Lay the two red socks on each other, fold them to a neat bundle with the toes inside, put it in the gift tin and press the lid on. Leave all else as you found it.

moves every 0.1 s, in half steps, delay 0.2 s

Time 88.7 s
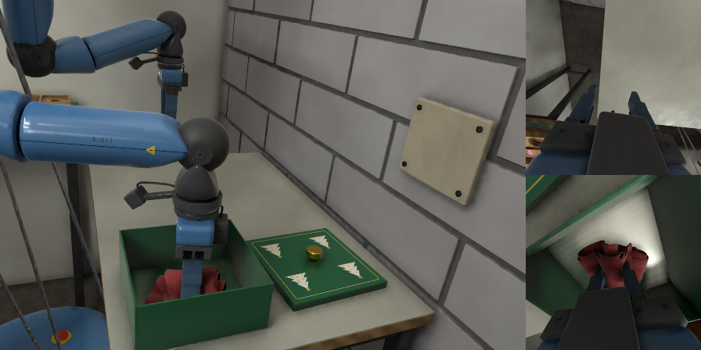C522 R481604384500600499510499401023e402536377 L443579526500600500534500406060e381538479

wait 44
R500500500500500500505
hold
hold
hold
R500502500500500500507
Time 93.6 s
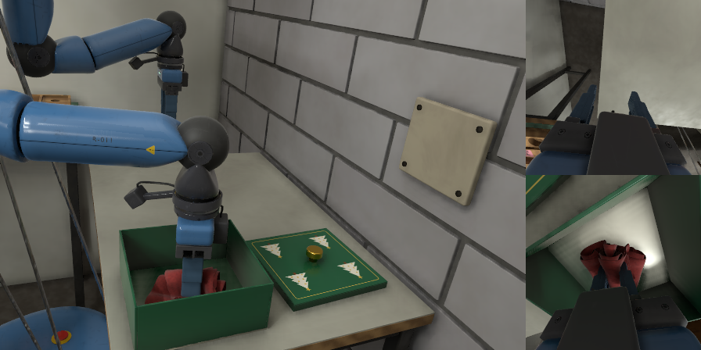C522 R481604384500600499510499401029e402536377 L443579526500600500534500406060e381538479

hold
R500502500500500500507
hold
R500502500500500500507
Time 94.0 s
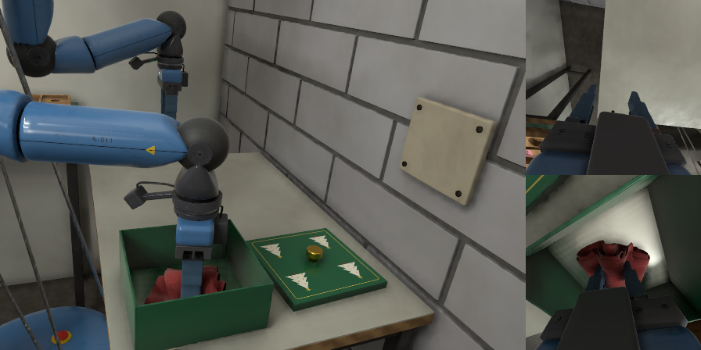C522 R481604384500600499510499401042e402536377 L443579526500600500534500406060e381538479

hold
R500504500500500500507
hold
R500502500500500500507
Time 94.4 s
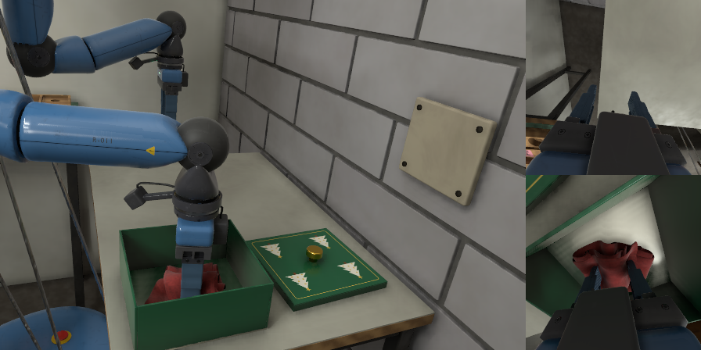C522 R481605384499600499510499401056e402536377 L443579526500600500534500406060e381538479

hold
R500502500500500500507
R500504500
R500504500500500500508
